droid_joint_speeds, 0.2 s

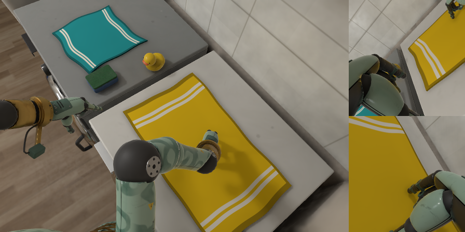R joints 123 -13 -35 111 -48 31 73, 439 -297 20, 1 0 -100, 94 -34 1, 57, tips 13 -9 104, 13 85 105, 5 37 62. L joints 134 34 55 117 84 33 -131, 415 37 151, 11 -9 -99, -76 64 -14, 53, tips 13 6 104, 13 -84 106, 5 -37 63. Torso joints 659. Camera 191 -200 710, 44 2 -90, 15 -99 6

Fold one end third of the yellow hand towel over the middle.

[-0.03, -0.02, -0.01, 0.02, 0.06, 0.03, -0.03, 0.29, 0.000, 0.000, 0.000, 0.000, 0.000, 0.000, 0.000, 0.000, 0.000, 0.00, 0.00, 0.00, 0.00, 0.00, 0.00, 0.00, 0.33, 0.000, 0.000, 0.000, 0.000, 0.000, 0.000, 0.000, 0.000, 0.000, 0.000]
